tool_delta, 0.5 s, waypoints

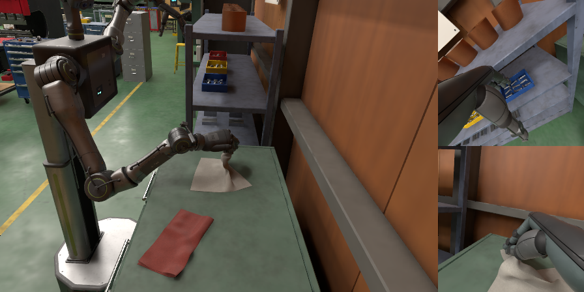R 74 557 1041, 47 72 51, 84 -54 -2, 0, tips 16 50 149, 28 55 148, 8 62 150, -12 51 66, -26 49 60. L -248 210 1700, 0 100 0, -100 0 2, 114, tips 18 13 147, 25 -124 148, 5 -125 149, -15 -125 145, -33 -123 122. Camera 1707, 2 47 88, 100 -5 0

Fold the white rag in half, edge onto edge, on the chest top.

R496505501500513499501t504527488i498492496m498488493r499500500l501500501 L500500500500500500500t500500500
